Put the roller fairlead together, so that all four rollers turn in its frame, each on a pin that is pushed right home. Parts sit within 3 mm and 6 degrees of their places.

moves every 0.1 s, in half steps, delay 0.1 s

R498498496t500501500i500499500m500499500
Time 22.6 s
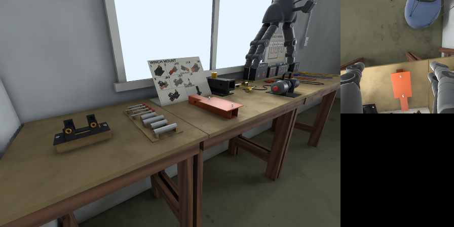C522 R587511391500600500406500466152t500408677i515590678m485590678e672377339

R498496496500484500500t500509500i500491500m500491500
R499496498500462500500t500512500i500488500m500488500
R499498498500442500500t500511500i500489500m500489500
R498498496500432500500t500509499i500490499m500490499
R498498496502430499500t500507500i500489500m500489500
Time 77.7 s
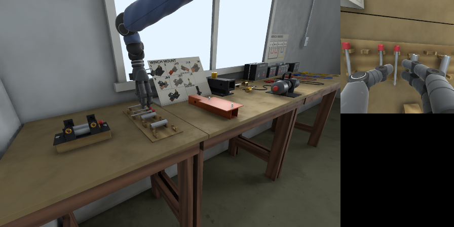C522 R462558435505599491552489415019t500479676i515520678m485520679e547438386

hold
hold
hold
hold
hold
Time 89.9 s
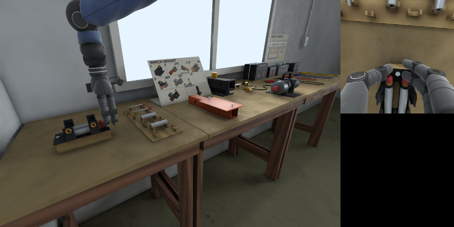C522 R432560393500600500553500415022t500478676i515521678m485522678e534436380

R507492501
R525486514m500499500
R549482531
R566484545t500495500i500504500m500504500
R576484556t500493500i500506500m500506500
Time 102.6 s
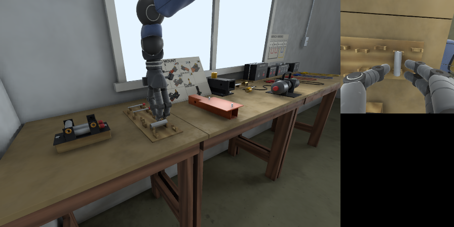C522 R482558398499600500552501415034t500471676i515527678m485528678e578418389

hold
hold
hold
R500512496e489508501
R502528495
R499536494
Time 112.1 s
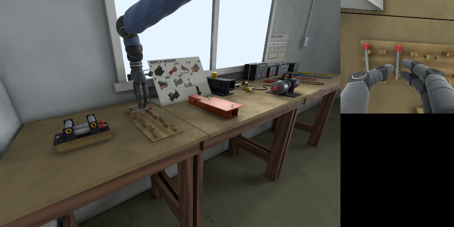C522 R457562444500600500552500414017t500480676i515519678m485519678e544439385

R498528496
R500520496503500501500t500504500i500496500m500495500
R501508497i500495500m500494500
R502500499t500505500i500495500
R499498498t500505500i500494500m500494499
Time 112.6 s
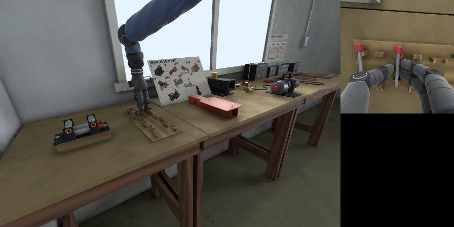C522 R457568444499600501552501415012t500482676i515517678m485516679e544442385

Ri500495500m500494500
Rt500505500i500494499m500499499
Rt500503498i500496498m500496498
Rt500511494i500490495m500490495
Rt500518491i500484493m500483493
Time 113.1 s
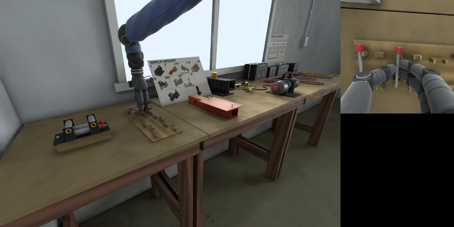C522 R457568444499600501552501414004t500486677i515513679m485513679e544442385

Rt500520490i500483492m500482492
hold
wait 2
R498488496
R498480496
R501472497
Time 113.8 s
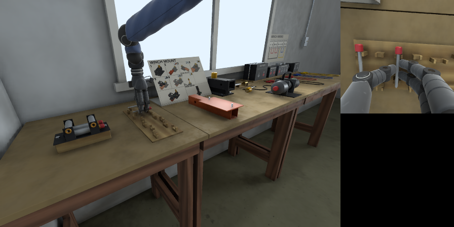C522 R456567444499600501552501414002t500488675i515512678m485512678e544441385

R503468496
R501466497
R500468496
R499478498
R499490498
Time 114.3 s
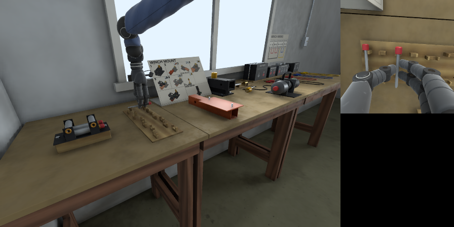C522 R457560444499600501552501414002t500488675i515512678m485512678e545437385

hold
hold
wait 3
R500496496
hold
hold
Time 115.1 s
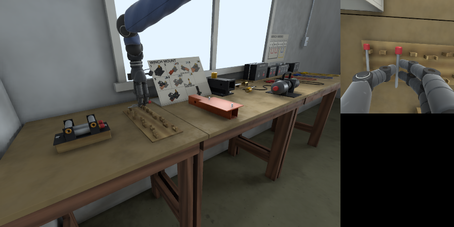C522 R457559444499600501552501414002t500488675i515512678m485512678e545436385

hold
R497482481500510500500
R495464460500520500500
R489446434500532500500
R480440413499540498500
R476446400499548498500e507478496
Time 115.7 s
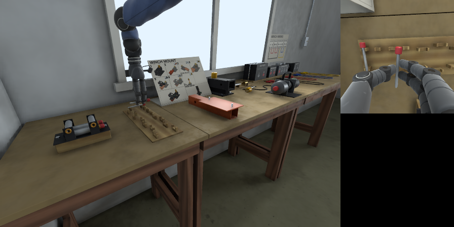C522 R456553436499600501540502408002t500488675i515512678m485512678e549432386

R474458396497552499500e506490499
R476472391497554499500e502496499
R478482390497556499500e491482491
R478490386497558499500e487490493
R476494382497558499500e482492491
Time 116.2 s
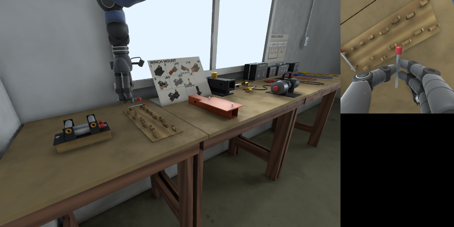C522 R450544409500600501493501400002t500488675i515512678m485512678e552426385

R476504382497556499500e474496489
R474506383497556499500e470506490
R472510384498558501500e468522494
R472514388500556500500e461506486
R476522391497554499500e458506483
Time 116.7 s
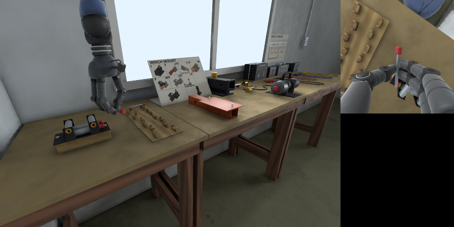C522 R443544379500600501443501418002t500488675i515512678m485512678e547425383

R475524398498550501500
R477532429498540501500
R478534466498526501500
R481530498497512499500
R485518514500504500500
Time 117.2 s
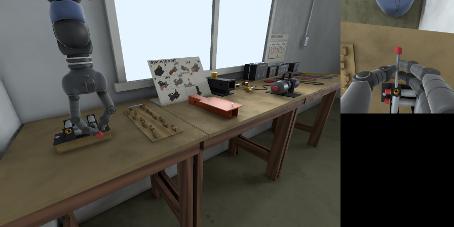C522 R437552358500600501416500446002t500488675i515512678m485512678e537430380

R490506512
R498500501500500500500
hold
hold
hold
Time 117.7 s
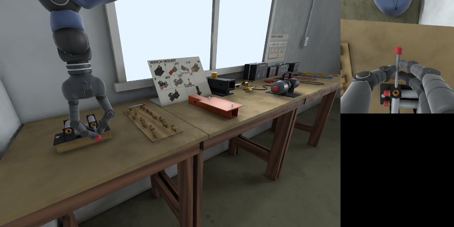C522 R435555360500600500415500448002t500488675i515512678m485512678e536433380

hold
R499498498
R497500499
hold
R499498498
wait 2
R496498505
R490500512
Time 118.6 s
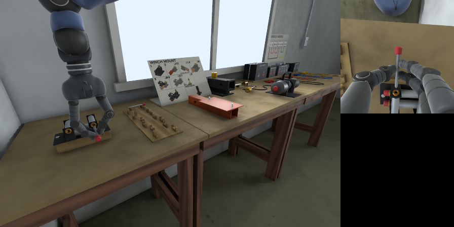C522 R435555360500600500415500448002t500488675i515512678m485512678e535433379

R486500516
R486498516
R485496519
R488496520
R486498521e490500494
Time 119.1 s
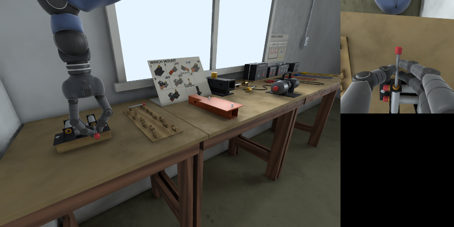C522 R432555365501600500415500448002t500488675i515512678m485512678e533434379

R488498520t500514494i500487495m500487495
R492498511t500505498i500496498m500496498
Rt500499500i500501500m500501500
R499498498t500498500i500502500m500502500
Rt500497500i500503500m500503500
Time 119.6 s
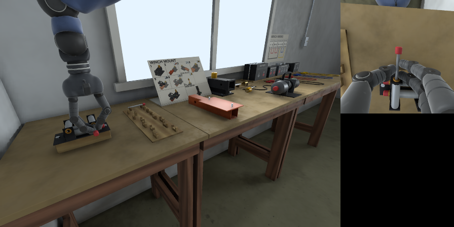C522 R429555369500600500415500448004t500487676i515513678m485513678e532433378

Rt500496500i500504500m500504500
Rt500492500i500507500m500507500
hold
hold
hold
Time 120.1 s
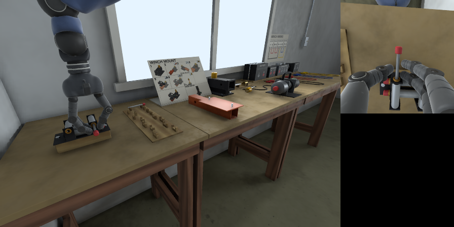C522 R429555369500600500415500448018t500479676i515520678m485519678e532433378

hold
Rt500500501
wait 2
R508498485
R516498469
R526498455
R533498445
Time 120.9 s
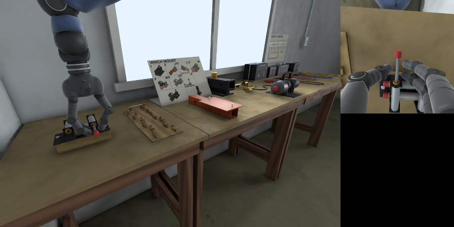C522 R431555366500600500415500448021t500477677i515521678m485521678e533433378

R534498440e515498508
R533498441500500500500
R534496453
R537496467
R530496489
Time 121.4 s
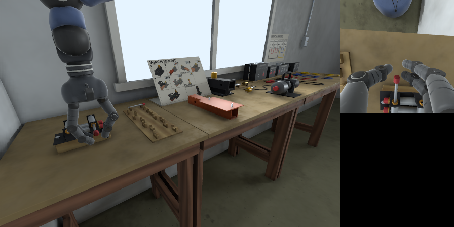C522 R440555352500600501414500448021t500477677i515521678m485521678e538432381

R523498506
R508500516
R496498518
R488498515
R488496515
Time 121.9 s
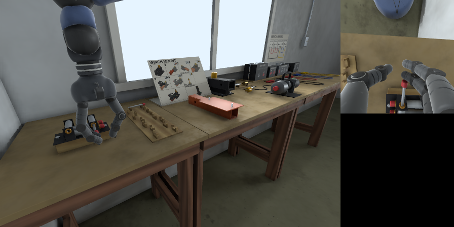C522 R445555354500600500414500448021t500477677i515521678m485521678e542432383

R487496518
R485496523e490494494
R481498528e487496493
R475496535m500501500e486502494
R473496539
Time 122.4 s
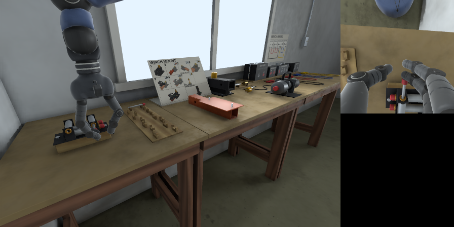C522 R441555360500600500415500448021t500477677i515521678m485521678e540432381

R474496540
R479498533
R482498527
R486498521m500502501
R489498517m500503501
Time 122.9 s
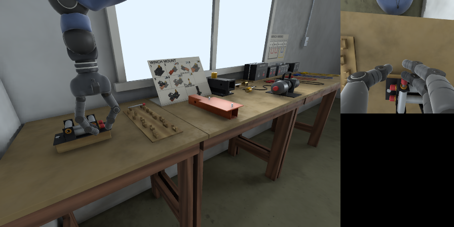C522 R436555368501600500415500447021t500477677i515521678m485520678e538432380

hold
hold
R506492490m500504501
R519480477503500501500
R520458492502490499500
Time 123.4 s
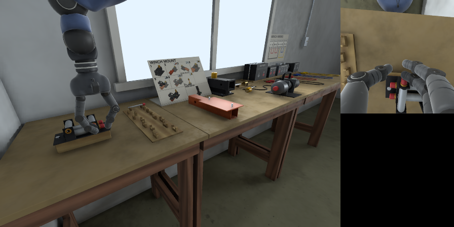C522 R436554368500600500415500447022t500477677i515521678m485521678e538433380

R514440522502480499500m500499500
R507448562501466497500e512456492
R506472591501456497500t500502500i500498500m500496500e503470492
R505490606501452497500t500504499i500497499m500497499e498480492
R505496610504450498500t500502500i500498500m500498500
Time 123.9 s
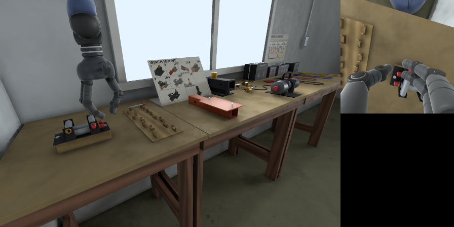C522 R440544379501600502430502429022t500477677i515521678m485522678e542423380

R504496608504450498500m500499500
R506498605504450498500t500499500
R505498603504450500500e482498491
R504498604505450502500e477498489
R505498606507450501500
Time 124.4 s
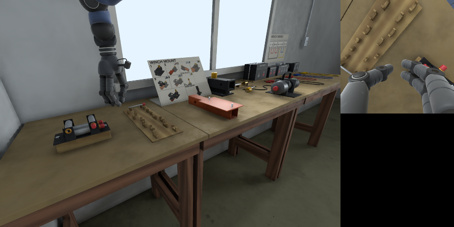C522 R441544409501600503469503405018t500479677i515519678m485520678e540420378

R505500607507450501500e477524498
R507502606504450500500e480544506
R508508604504450500500e483562511
R510518603505452502500e480580514
R508530599505452502500e473588509
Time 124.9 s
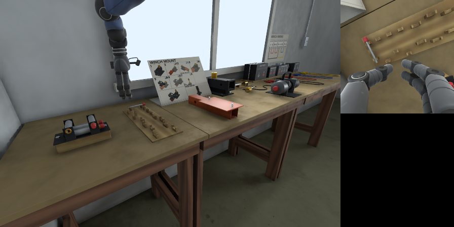C522 R443545438499600506515506401018t500479677i515519678m485520678e536426378

R508538590505456502500e461594502
R505542576507462501500e454592494
R502544553504474500500
R501538529504486500500
R499522507
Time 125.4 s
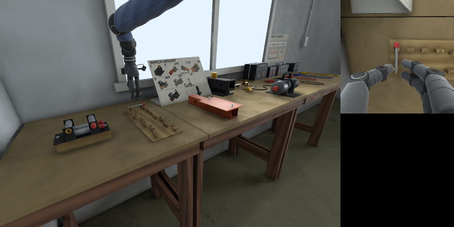C522 R445555461495600506549508413018t500479677i515519678m485520678e527447378

R499506498503498501500
R500500496
hold
hold
hold
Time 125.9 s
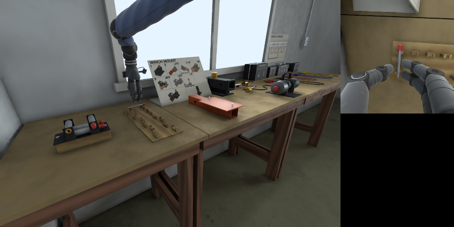C522 R445558463495600508552509415018t500479677i515519678m485520678e527449378

R502498495
R504498494
hold
hold
hold
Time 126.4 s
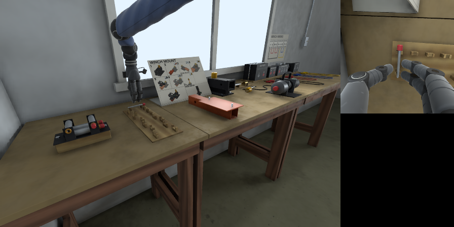C522 R445558462495600508552510415018t500479677i515519678m485520678e527449378

R500514496
R503530496
R502536495
R502530495
R500524496e482544491
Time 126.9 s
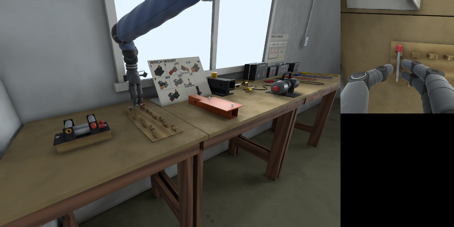C522 R445564462495600508552509415018t500479677i515519678m485520678e527452378

R500518496t500504500i500496500m500495500e479548490
R500510496t500505500i500495500e482536491
R503502496502502499500t500505500i500495500m500494500
Rt500505500i500495500m500494500
R500496496t500505500i500495500m500494500
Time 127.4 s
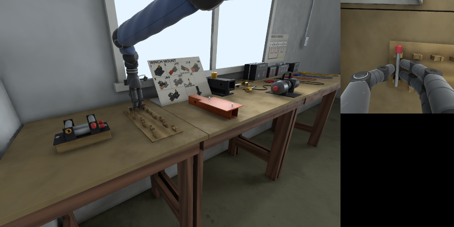C522 R445569462495600508552510415010t500483677i515515678m485515678e526457379

Rt500505500i500495500m500494500
Rt500504498i500497498m500496498
Rt500512494i500491496m500490495
Rt500519490i500486493m500485492
Rt500521489i500484493m500483492
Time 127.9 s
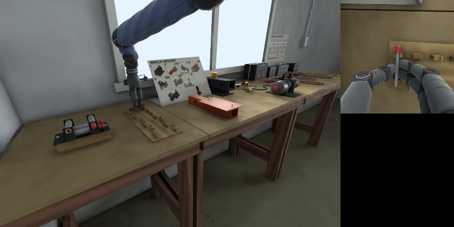C522 R445568462495600508551510415003t500486676i515512678m485511678e526457378

hold
hold
R503496496t500520490
R503490496
R502482495
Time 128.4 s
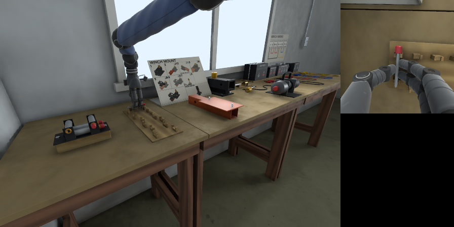C522 R445568462495600508551510415002t500487676i515512677m485511678e526457379

R502472495
R504466494
R502464495
R502468495
R500482496
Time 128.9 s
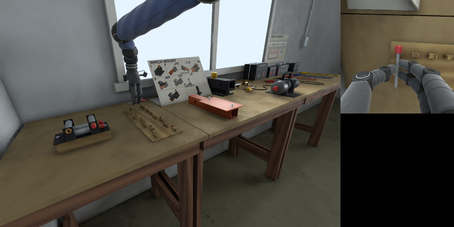C522 R445562462495600509551510415002t500487676i515512677m485511678e528452379

R500492496
hold
hold
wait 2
R503496496
hold
